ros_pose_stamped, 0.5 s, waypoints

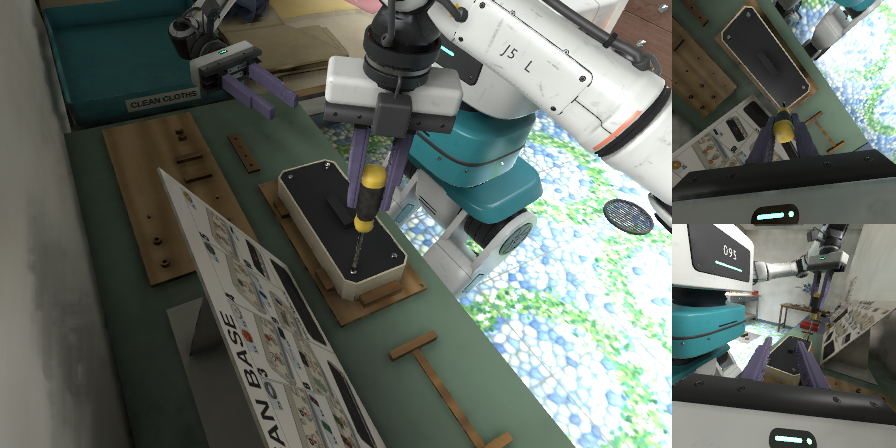R 352 -123 145, -25 97 -7, 97 25 0, 44. L 394 183 207, 1 0 -100, -81 59 -1, 29. Base. Camera 672 467 583, -42 -52 -74, -83 55 9
right_pose: {position: {x: 0.3524, y: -0.1233, z: 0.1448}, orientation: {x: -0.448, y: -0.579, z: -0.417, w: 0.540}}
right_gripper: {position: 0.0442}
left_pose: {position: {x: 0.3941, y: 0.1830, z: 0.2067}, orientation: {x: -0.452, y: 0.892, z: -0.002, w: 0.004}}
left_gripper: {position: 0.0288}
base: {forward: 0.0000, left: 0.0000, turn_left: 0.000}

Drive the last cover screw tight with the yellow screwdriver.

right_pose: {position: {x: 0.3526, y: -0.1233, z: 0.1445}, orientation: {x: -0.448, y: -0.579, z: -0.417, w: 0.539}}
right_gripper: {position: 0.0438}
left_pose: {position: {x: 0.3931, y: 0.1806, z: 0.2304}, orientation: {x: -0.459, y: 0.889, z: 0.000, w: 0.003}}
left_gripper: {position: 0.0003}
base: {forward: 0.0000, left: 0.0001, turn_left: 0.000}
